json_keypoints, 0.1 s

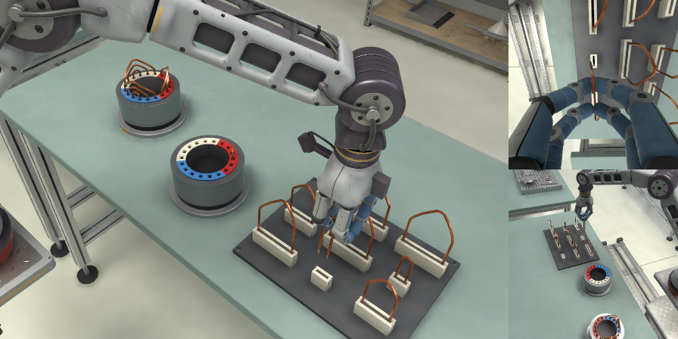R 671 -528 1041, 0 0 -100, 100 1 0, 0, tips 18 -5 145, 18 5 145, -18 7 145, -18 -7 146. Base. Camera 222 -743 1636, 53 47 -71, 66 -75 1
{"arm": {"points": [671.1, -527.6, 1161.1, 660.7, -527.8, 1041.1, 680.7, -527.7, 1041.1], "thumb": [18.4, -5.1, 145.0], "index": [18.4, 5.1, 144.9], "middle": [-18.4, 6.8, 145.4], "ring": [-18.4, -6.7, 145.8]}, "base": [0.0, 0.0, 0.000]}

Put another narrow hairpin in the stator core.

{"arm": {"points": [671.2, -526.3, 1181.1, 660.8, -526.4, 1061.1, 680.8, -526.3, 1061.1], "thumb": [18.4, -3.5, 143.4], "index": [18.4, 2.8, 142.8], "middle": [-18.4, 4.7, 144.5], "ring": [-18.4, -4.5, 144.8]}}
